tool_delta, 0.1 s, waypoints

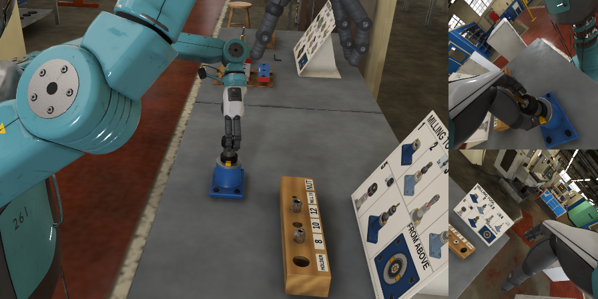R 105 161 559, 0 100 0, 100 0 2, 96, tips 15 -12 123, 21 106 124, 4 106 125. L 32 550 1075, -1 100 1, -10 -1 99, 58, tips 15 -10 124, 22 -84 126, 4 -84 125. Base. Camera 691, 1 48 88, 100 -3 0

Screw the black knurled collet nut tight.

R500499500 L501500499501500439501t500500500i500499500m500500500 B500500500
